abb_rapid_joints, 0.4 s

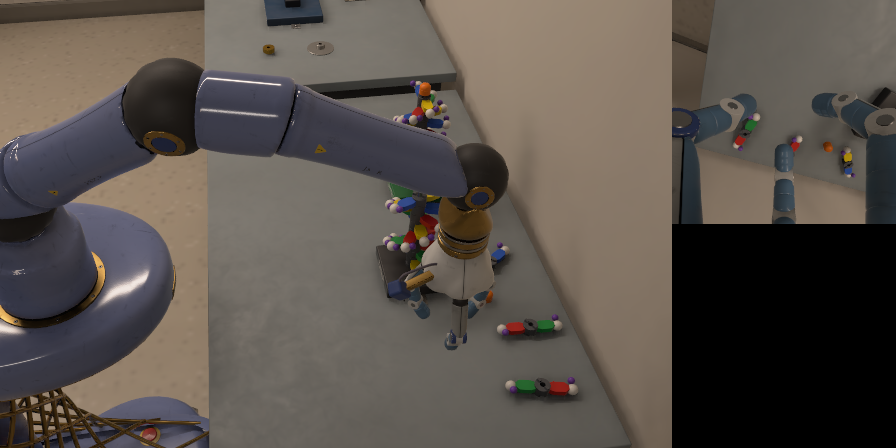R joints 30 48 24 68 -19 67 -88, 613 -171 951, 0 0 -100, 14 99 0, 52, tips 0 -34 146, 30 17 146, -29 17 146. Torso joints 536. Base. Camera 380 -711 1675, 11 72 -69, 99 -15 0
MoveAbsJ [30.4,48.4,24.1,67.8,-19.1,67.4,-88.1], vmax, fine, tool0;
g_MoveTo 52.0;
Set_thumb [0.0,-33.9,146.4];
Set_index [29.8,17.1,146.3];
Set_middle [-29.2,16.9,146.5];
Set_torso [535.8];
Set_base [0.0,0.0,0.0];

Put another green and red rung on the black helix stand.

MoveAbsJ [34.3,55.2,21.8,62.8,-19.5,65.5,-91.1], vmax, fine, tool0;
g_MoveTo 52.1;
Set_thumb [0.0,-34.0,146.4];
Set_index [29.9,17.1,146.3];
Set_middle [-29.3,16.9,146.4];
Set_base [0.0,0.1,0.0];
